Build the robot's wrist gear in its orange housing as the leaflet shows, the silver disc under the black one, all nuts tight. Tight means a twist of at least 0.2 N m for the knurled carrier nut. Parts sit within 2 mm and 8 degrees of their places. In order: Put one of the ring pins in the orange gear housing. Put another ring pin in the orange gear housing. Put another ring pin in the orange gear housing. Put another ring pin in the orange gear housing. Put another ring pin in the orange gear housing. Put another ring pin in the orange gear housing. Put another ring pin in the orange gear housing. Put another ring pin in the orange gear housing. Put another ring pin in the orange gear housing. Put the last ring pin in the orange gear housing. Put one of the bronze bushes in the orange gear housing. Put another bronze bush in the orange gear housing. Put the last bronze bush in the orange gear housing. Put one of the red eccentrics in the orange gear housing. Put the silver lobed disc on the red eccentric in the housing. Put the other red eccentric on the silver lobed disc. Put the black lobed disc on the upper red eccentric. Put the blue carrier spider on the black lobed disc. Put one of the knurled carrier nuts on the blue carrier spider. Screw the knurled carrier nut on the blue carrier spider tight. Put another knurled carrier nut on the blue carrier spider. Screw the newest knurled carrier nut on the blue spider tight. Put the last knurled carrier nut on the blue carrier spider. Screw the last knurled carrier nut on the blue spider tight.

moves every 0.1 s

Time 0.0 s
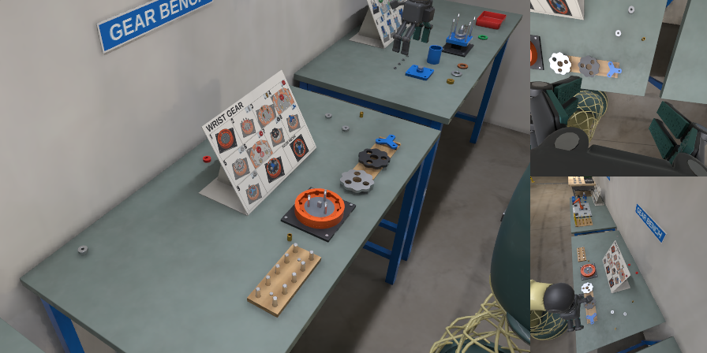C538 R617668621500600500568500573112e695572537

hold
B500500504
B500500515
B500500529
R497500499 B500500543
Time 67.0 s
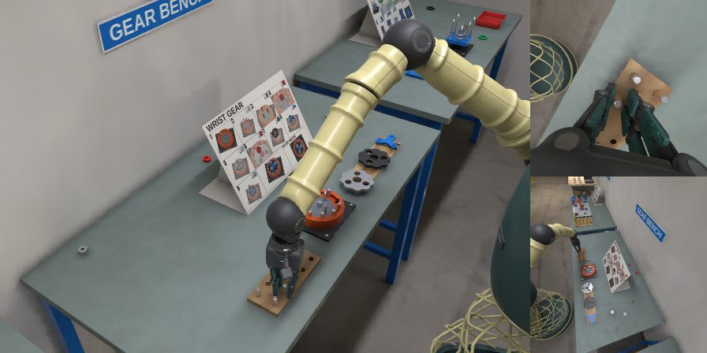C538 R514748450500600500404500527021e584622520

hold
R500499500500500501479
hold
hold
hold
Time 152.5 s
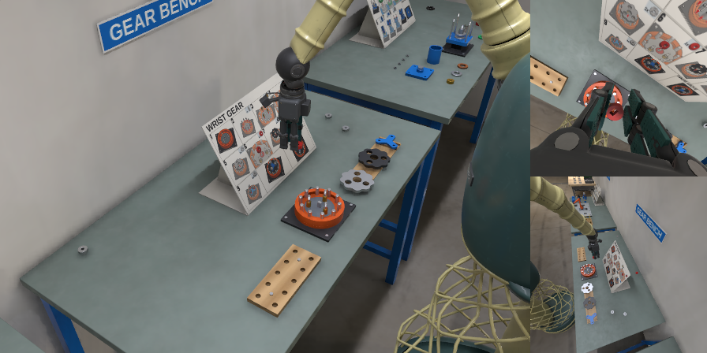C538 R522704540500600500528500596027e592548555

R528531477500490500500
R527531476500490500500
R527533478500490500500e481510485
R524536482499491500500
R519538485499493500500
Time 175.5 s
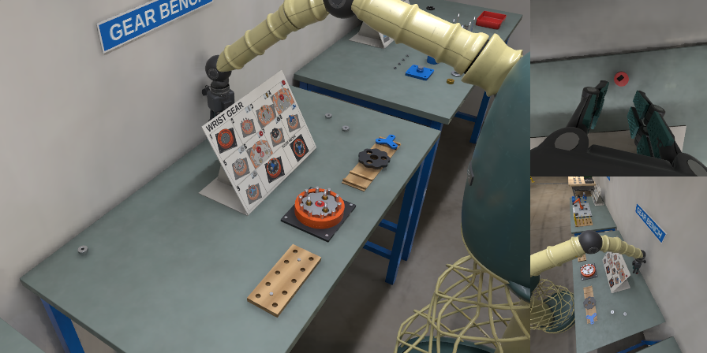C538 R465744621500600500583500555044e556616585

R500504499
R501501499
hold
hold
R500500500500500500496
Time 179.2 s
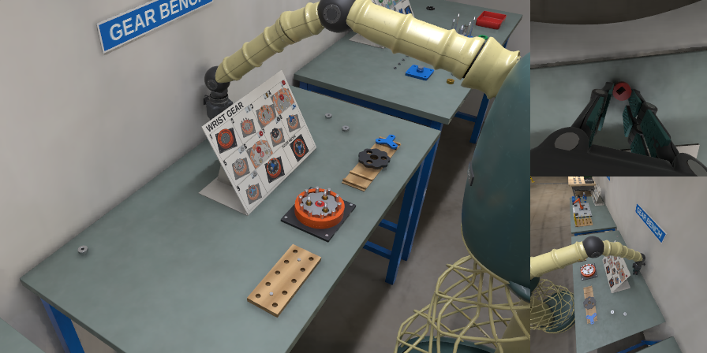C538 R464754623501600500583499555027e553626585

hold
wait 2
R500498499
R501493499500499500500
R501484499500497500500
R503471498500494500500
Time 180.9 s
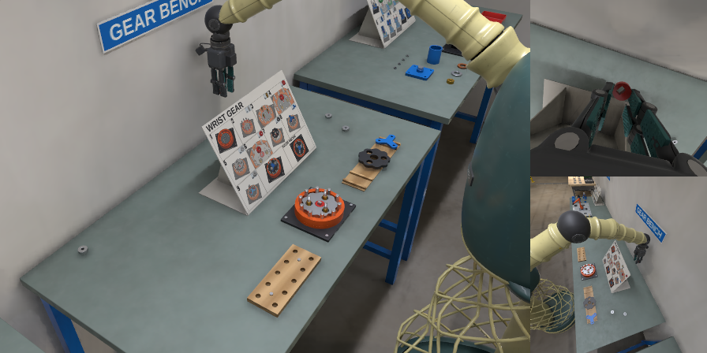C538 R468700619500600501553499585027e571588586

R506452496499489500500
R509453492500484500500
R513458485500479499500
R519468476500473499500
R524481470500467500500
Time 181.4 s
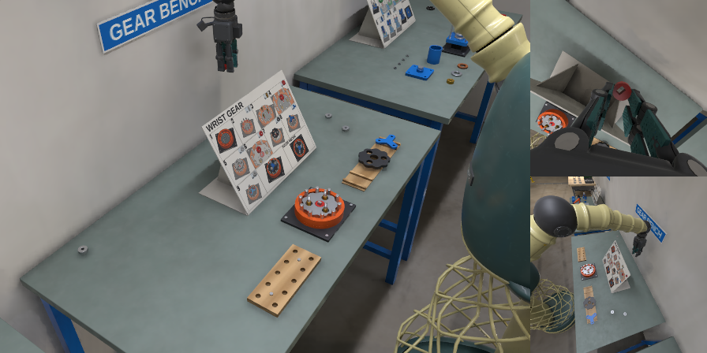C538 R475677613500600500521500598027e583573587

R527492465500464500500
R527499463499465499500
R527503462499465499500e524490512
R526503462499464499500
R528503463499464499500
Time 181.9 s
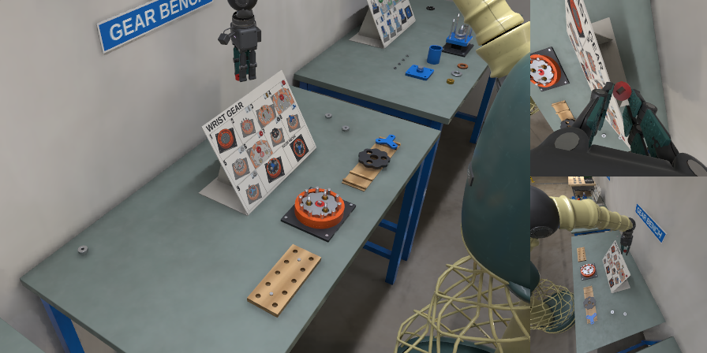C538 R489676593500600500454500589027e597565591

R528503462500465500500
R527503462500465500500e519497513
R527504462499464499500
R526507465499465499500
R525511466499465499500
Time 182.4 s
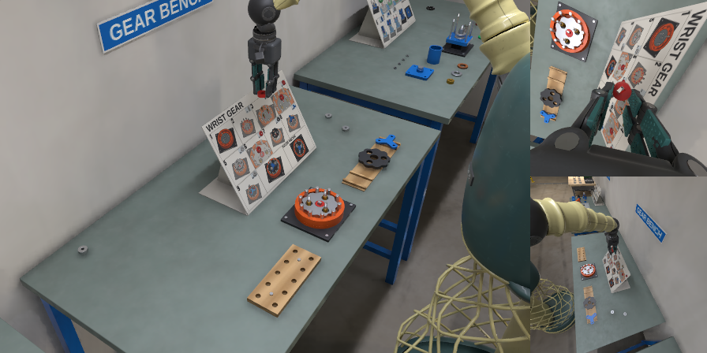C538 R504679573500600501409500540027e607563597

R523514467499465500500
R522518467499465500500e502511513
R522522468500465499500
R521525470500465499500
R521527470499464500500
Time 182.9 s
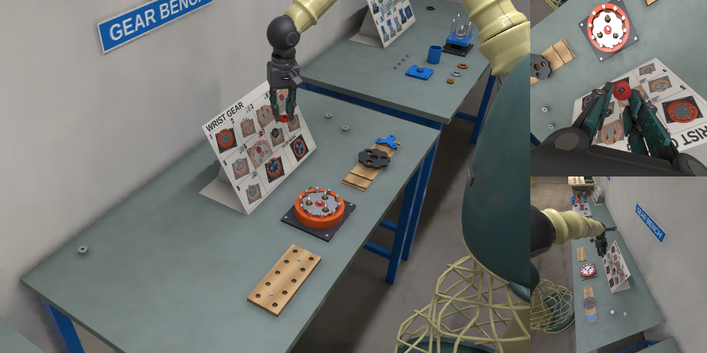C538 R516689556500600501403501474027e606567601

R521527470499465500500e491517511
R521528471499465500500
R520529472499465500500
R520529471499465500500
R520528470499465500500e481516500
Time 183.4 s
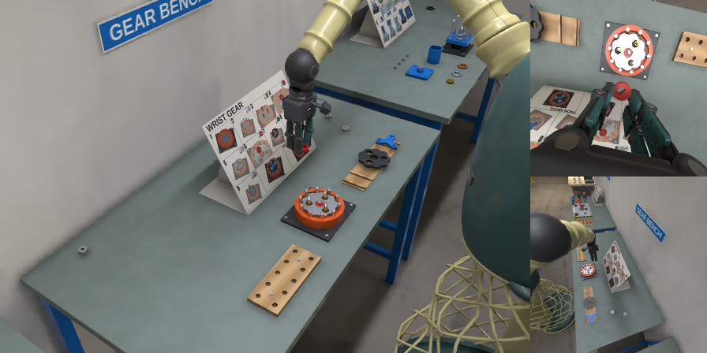C538 R527705540500600500441500419027e599575604

R521530470500465500500
R521532472500467500500e477517494
R517537476499472500500
R511540483499479500500
R506538491500488500500
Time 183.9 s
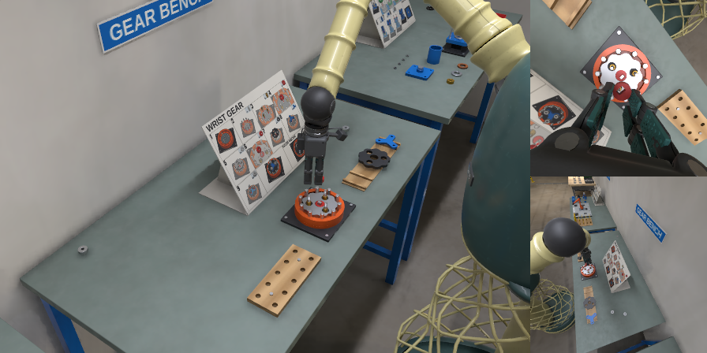C538 R537724526500600500493500400027e585585600

R502531497500496500500e481518495
R501521499
R501512501
R501505500
hold
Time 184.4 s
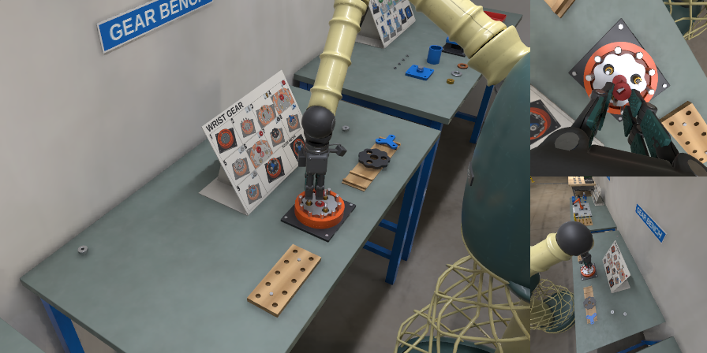C538 R538735526500600500497500400027e579590598

hold
hold
R500500500
R499502500
R499504500
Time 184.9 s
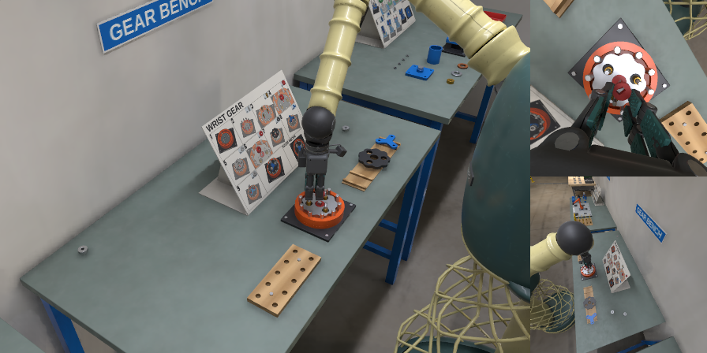C538 R537735526500600500497500400027e578591598

R500505500
R501506500
R501506499
R500505499
R499505500
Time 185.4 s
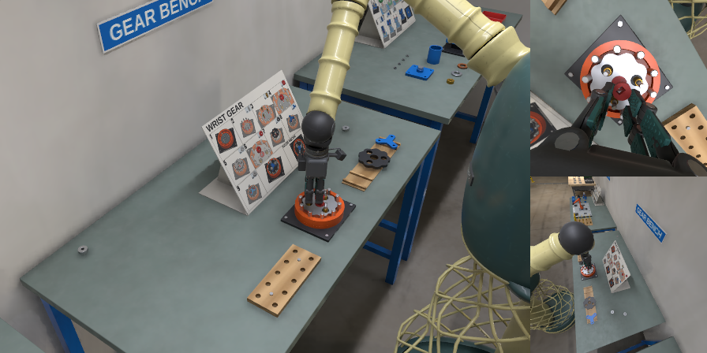C538 R537738526501600500497500400027e576592597

R500506500
R500505500
R500504499
R500504499
hold
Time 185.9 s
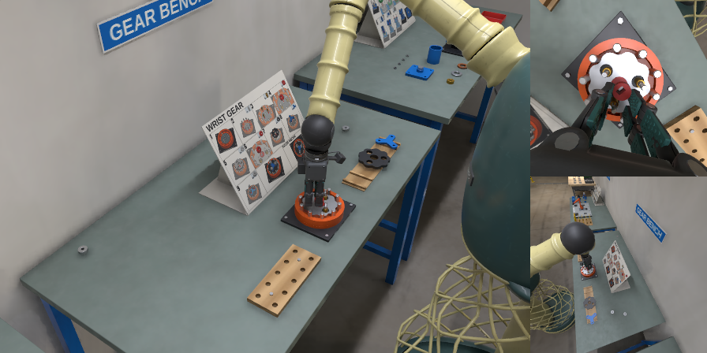C538 R537741526501600500497500400027e575594596

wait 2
R500500500
hold
R500501500
R501501500
R501502500
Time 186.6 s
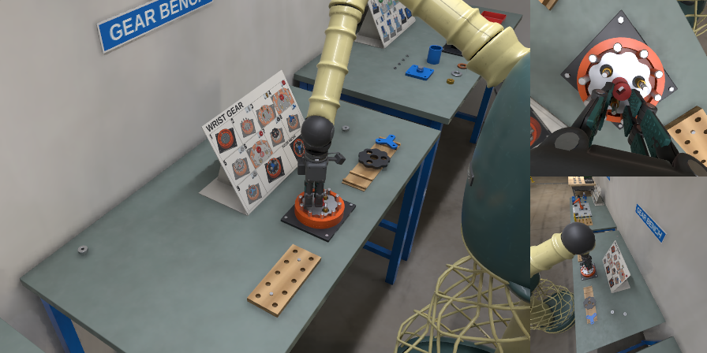C538 R537742526501600500497500400027e575594596

hold
R500502499
R500503500
R500503500e499505503
R500502500
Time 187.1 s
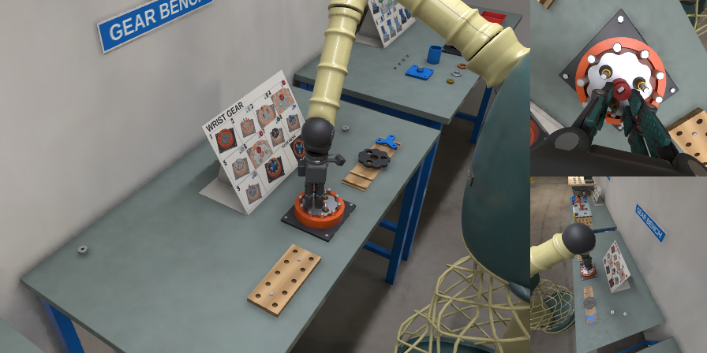C538 R538743526501600500497500400027e574595596

R500503500
hold
R500502500
R500502500
hold
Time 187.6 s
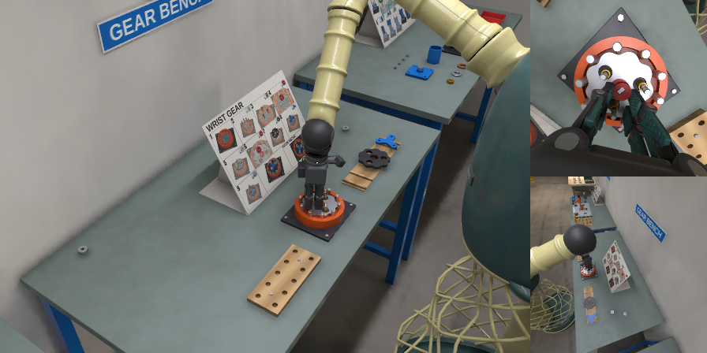C538 R538744526501600500497500400027e573596596

hold
R500501500500500500515
R500501500500500500505
hold
hold
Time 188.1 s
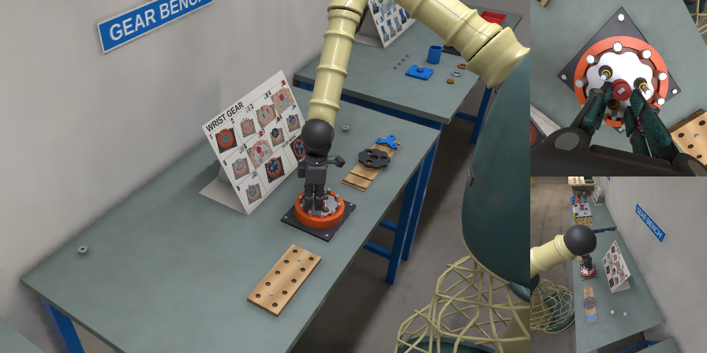C538 R537744526501600500497500400032e573596596

hold
hold
R500495500
R500489500
R500478499
R501470500500501500504e518483507
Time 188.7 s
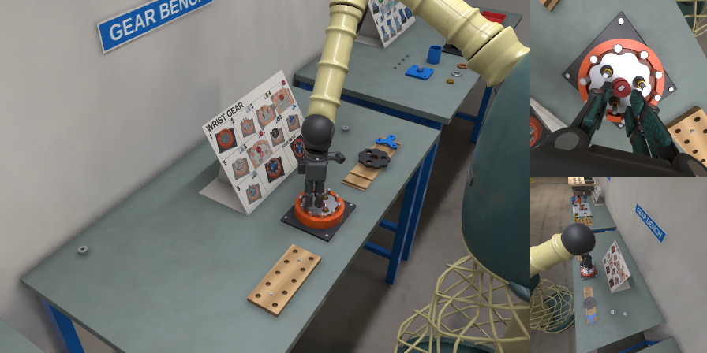C538 R537740526500600500497500400032e576593597

R505471505500505500500
R511478512500510500506
R515489517500514500500
R518498520500516499506
R519503521500517499500e518499515
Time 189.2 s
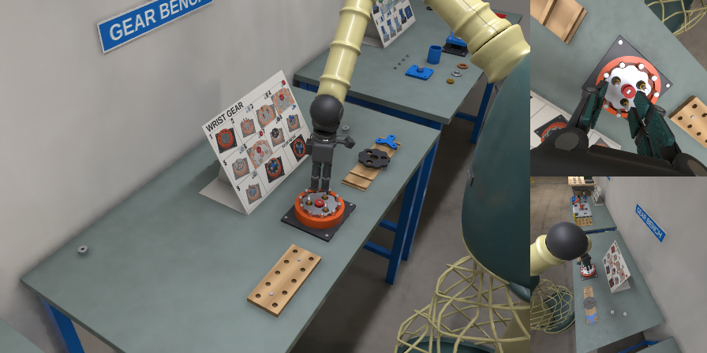C538 R544730533500600499477500403048e588586603

R518503521500517500506
R519503521501517500500
R519502521501517500506e519499515
R518502520500517500500
R519503521500517499506
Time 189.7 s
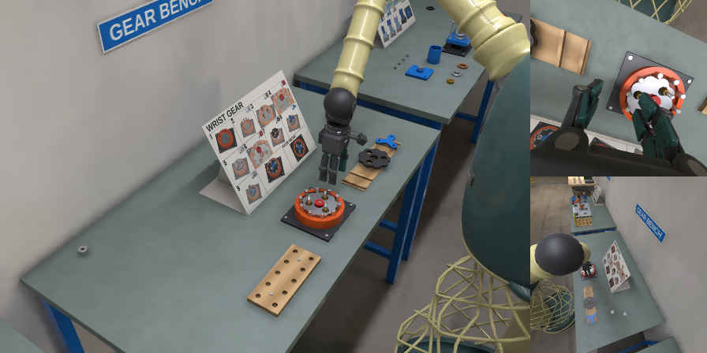C538 R554732544500600499447499415060e599585612

R519503522501517499500
R519502521501516500506e523502515
R519503520500516500500
R519503521500517500506
R519503521501517499500
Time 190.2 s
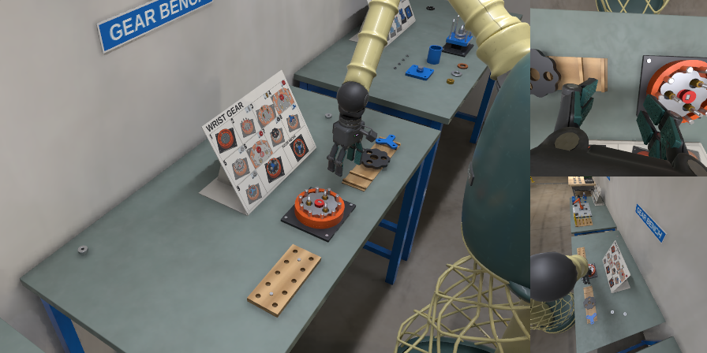C538 R565734556500600499423499436080e613587621

R519502521501517499506e527504515
R518502520501517500500
R519502521501517500506
R519502521500517500500e532506514
R519502521500517500506
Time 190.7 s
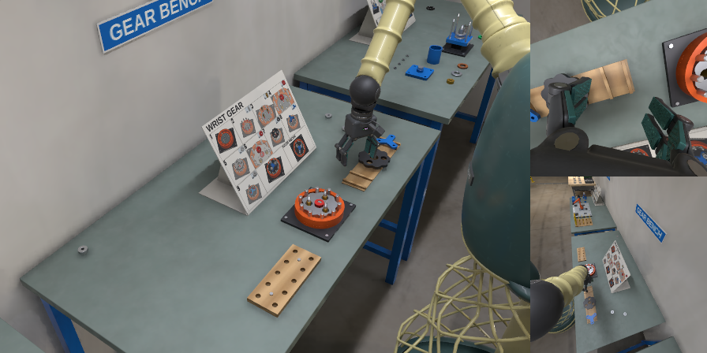C538 R575735568500600499406499465092e630589630

R520502521501517499500e532507512
R519502521501517499506
R518503521501516499500
R518503521501516500506e531505507
R519503521501517500500
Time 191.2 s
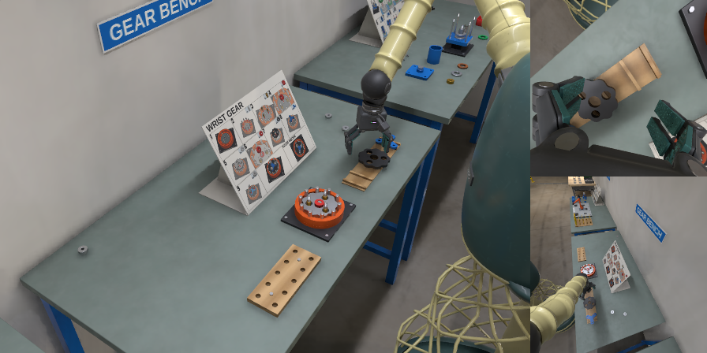C538 R585737580500600499400500496110e649593635

R520505522501516499500
R519512521501512499500
R517520519501507500500e498495498
R511522512500503500500
R505521505
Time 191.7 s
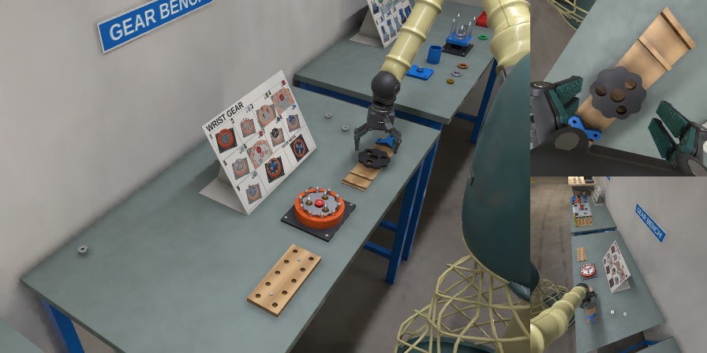C538 R595744590500600499401500515110e655593636

R502516501
R501509500
R500503500
hold
hold
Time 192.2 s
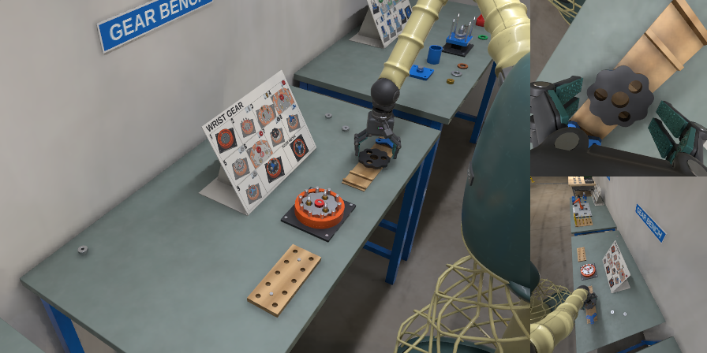C538 R595749590500600500401500515110e653598638

hold
R499500499
R499502499
R499504499
R499505499
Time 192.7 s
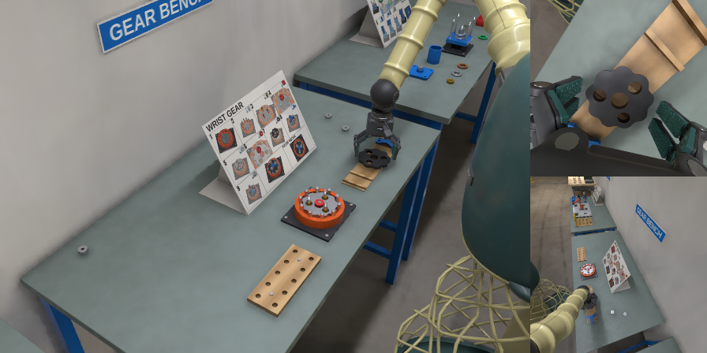C538 R595750590500600500401500515110e653599639

R499505499
R500506499
R500506499
R500505499
R500504499
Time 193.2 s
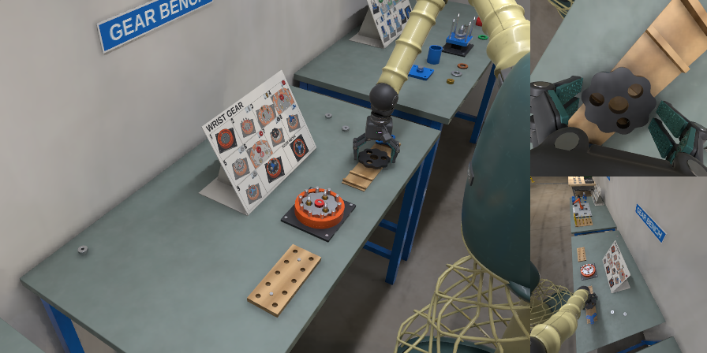C538 R595754590500600500401500515110e651602640

R500503500
hold
hold
R500500499
hold
hold
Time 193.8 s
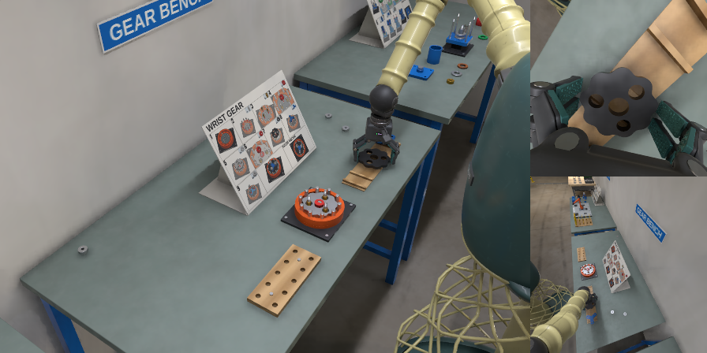C538 R595755590500600500401500515110e651603640

hold
R500499499500500500497
hold
R500499500500500500495
R500500500
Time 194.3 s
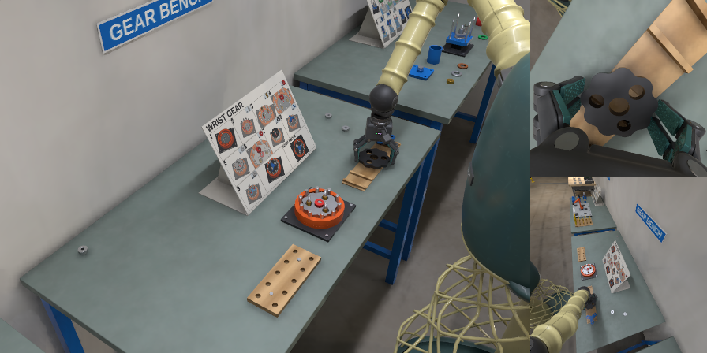C538 R595754590500600499401500515105e651603640

hold
R500500499501500500494
hold
R500500499500500500494
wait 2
R500496499e503498499
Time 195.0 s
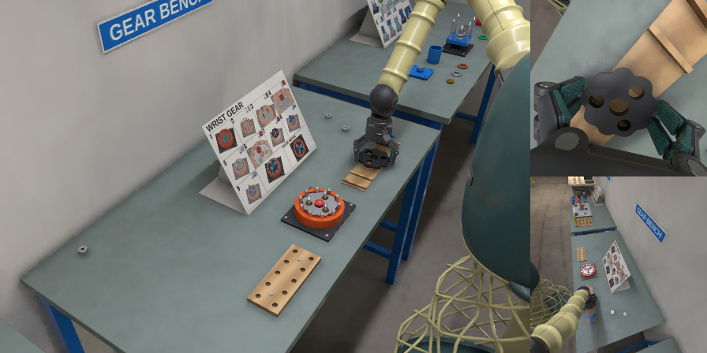C538 R595754590500600500401500515105e651603640

R499490500
R499481500
R500473498e505472488
R498468495500501500500
R495470493500502500500e504475488
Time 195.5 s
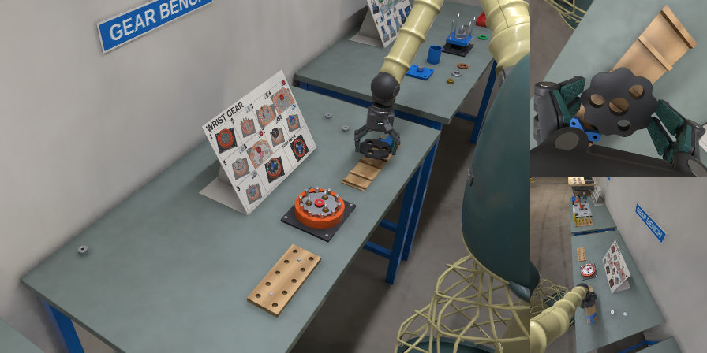C538 R594742589500600500401500516105e654592636

R490478487500505499500
R485487481500508500500
R482492478500509500500e483507501
R481493476500510500500
R481494475500510500500
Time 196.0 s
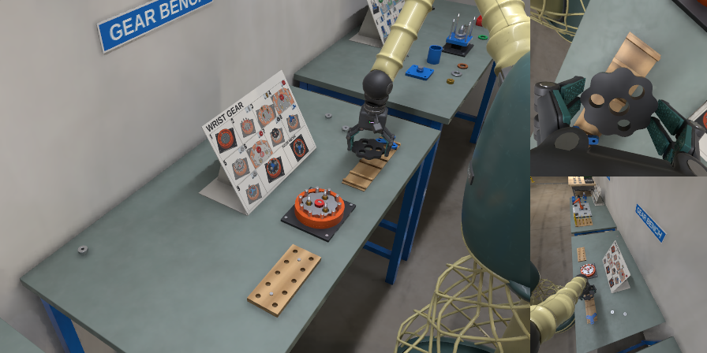C538 R585737579501600500405501532105e646591634

R481495475500510501500e475505497
R481495476500510501500
R482495476499510501500
R481495476499510500500
R481495475500509500500e470499489
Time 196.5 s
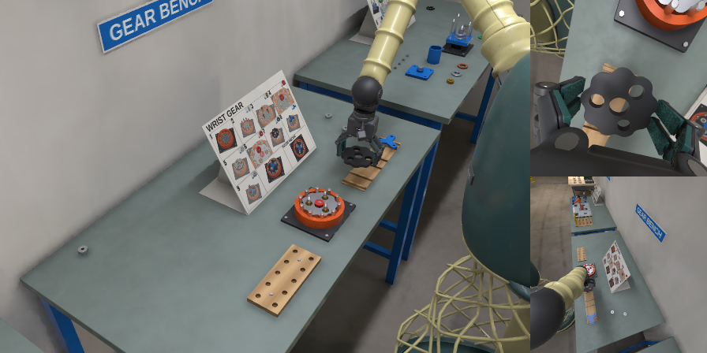C538 R575735566501600500413501550105e629591630

R481495476500509501500
R482495476499510501500
R482495476499510500500
R481495476500510500500e470497485
R481495476500510500500
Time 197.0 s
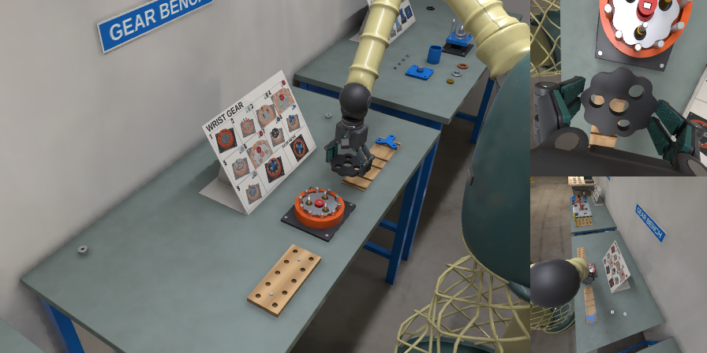C538 R564734552501600501424500565105e612590623

R481495477500509501500
R481495477500509501500
R481495477499510500500e478499484
R481495476499510500500
R482496476500510501500e478499482
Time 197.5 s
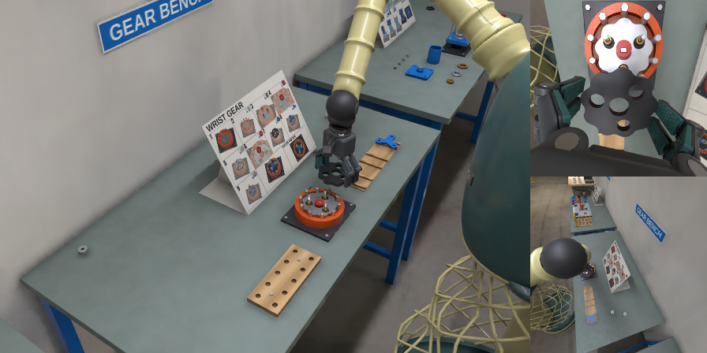C538 R554732540501600500438500578105e597588613

R481495476500510501500
R481495476500509500500
R481496476500509500500
R482499477500510501500e479501481
R487508482499508500500
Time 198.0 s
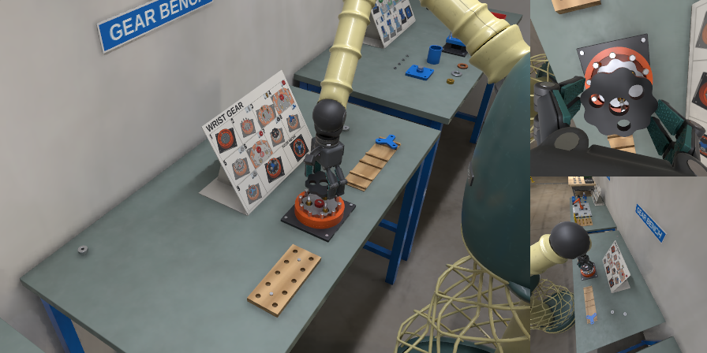C538 R544732527500600501454500589105e585587602

R491518489499504500500
R495521494500502501500
R499518498
R501512500e493510500
R501506500
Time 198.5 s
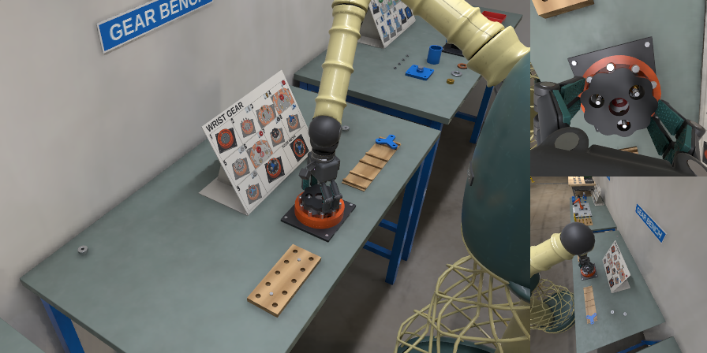C538 R542742525500600501456500590105e576593597

hold
R500500500
hold
hold
R501498500
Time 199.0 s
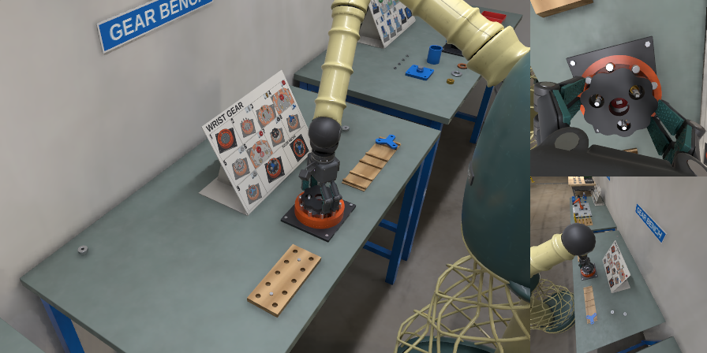C538 R542742525500600500456500590105e575594597

hold
R501499499
R500500499
R500500500
R500500500
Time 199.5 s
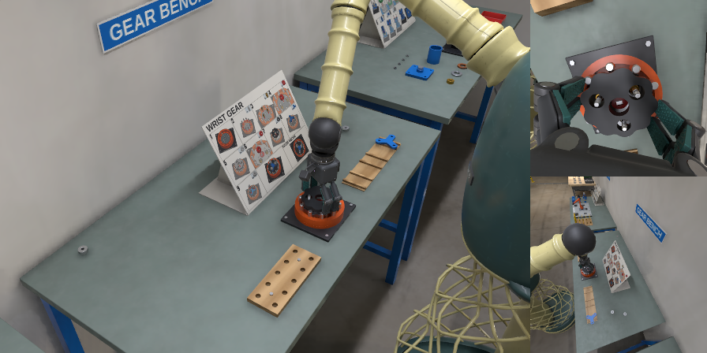C538 R542743525500600500456500590105e575594597

R501500500
hold
R500499499
hold
hold
hold
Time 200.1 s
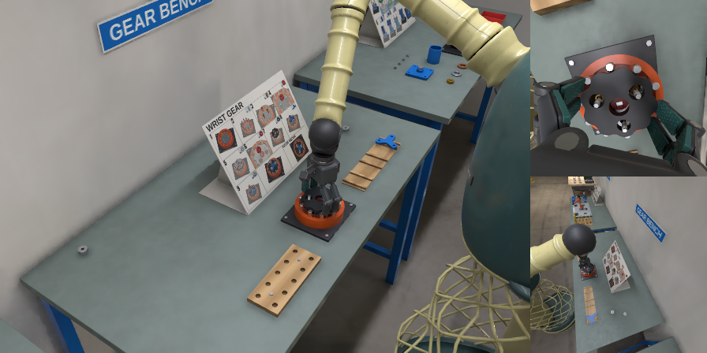C538 R542744525500600500456500590105e574595597

hold
hold
hold
R500498500
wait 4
R500499499500500500514
hold
hold
